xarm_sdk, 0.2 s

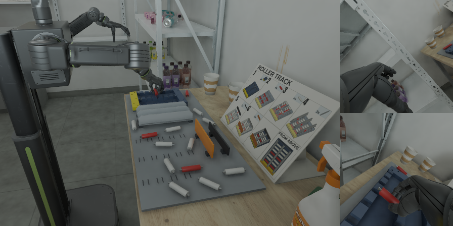R 517 68 49, 1 16 -99, 100 -8 -1, 13, tips 13 26 104, 20 52 105, 6 52 105, -8 36 47, -18 35 43. L 389 441 280, 31 0 -95, -95 0 -31, 81, tips 13 10 103, 18 -89 104, 3 -90 105, -11 -90 102, -24 -88 86. Base. Camera 252 -1100 541, 25 85 -46, 96 -28 0
right.set_servo_cartesian([516.6, 68.3, 49.5, -179.7, -9.4, 85.2])
right.set_gripper_position(141)
right.move_thumb(13.0, 25.8, 104.2)
right.move_index(19.8, 51.6, 105.1)
right.move_middle(5.5, 52.0, 105.0)
right.move_ring(-8.1, 35.9, 46.8)
right.move_little(-18.4, 34.9, 43.1)
left.set_servo_cartesian([389.5, 441.3, 280.0, -161.9, 0.1, -89.9])
left.set_gripper_position(850)
left.move_thumb(12.7, 10.3, 103.3)
left.move_index(17.7, -89.0, 104.3)
left.move_middle(3.3, -89.5, 105.2)
left.move_ring(-10.6, -90.1, 102.1)
left.move_little(-23.7, -87.9, 85.7)
base.move(0.0, 0.0, 0.0)

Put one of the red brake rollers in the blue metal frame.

right.set_servo_cartesian([515.6, 65.2, 43.7, -179.7, -7.2, 85.2])
right.set_gripper_position(6)
right.move_thumb(13.9, 36.2, 101.4)
right.move_index(18.9, 45.8, 103.3)
right.move_middle(5.2, 47.2, 103.3)
right.move_ring(-8.2, 36.0, 46.6)
right.move_little(-18.2, 35.0, 43.1)
left.set_servo_cartesian([389.5, 441.2, 280.0, -161.9, 0.1, -89.9])
left.move_thumb(12.6, 10.3, 103.3)
base.move(0.0, -0.1, 0.0)
